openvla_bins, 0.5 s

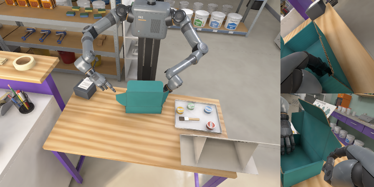R -213 -40 1114, 35 53 78, 61 50 -61, 0, tips 35 77 95, 30 110 121, 6 41 65, -13 38 60. L 124 51 1231, -1 68 73, 100 -5 7, 91, tips 16 7 124, 28 -98 125, 6 -103 124, -17 -94 121. Base. Camera 1752, 3 -68 -73

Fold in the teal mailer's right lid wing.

138 133 110 147 190 155 0 128 128 128 128 128 128 128 128 128 128 128 128 128 128 128 128 128 128 210 128 124 129 128 132 128 128 130 128 128 130 128 128 128 128
